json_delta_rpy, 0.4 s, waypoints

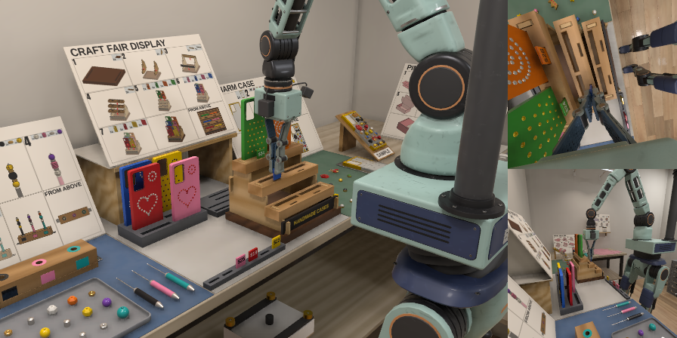R 438 -45 158, 1 -1 -100, -100 1 -1, 3. Base. Camera -320 854 575, 64 -69 -34, -73 -68 0

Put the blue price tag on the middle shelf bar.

{"arm": {"position": {"x": 0.1, "y": 0.2, "z": -8.8}, "grip": 0.00}, "base": {"forward": 0.0, "left": -0.2, "turn_left": 0.0}}
